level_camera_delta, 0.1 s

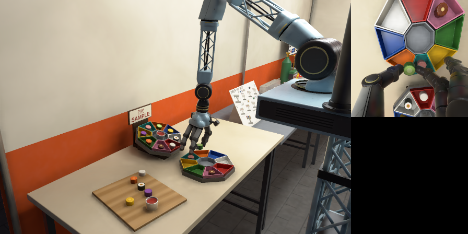R 131 624 1312, -2 100 -2, -73 -3 -69, 27, tips 0 -26 175, 30 94 176, 0 24 177, -30 96 176. Camera 717, 0 34 94, 100 -1 0

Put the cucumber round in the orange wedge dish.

R513510512500501500485t500507498i500500500m500490497r500500500
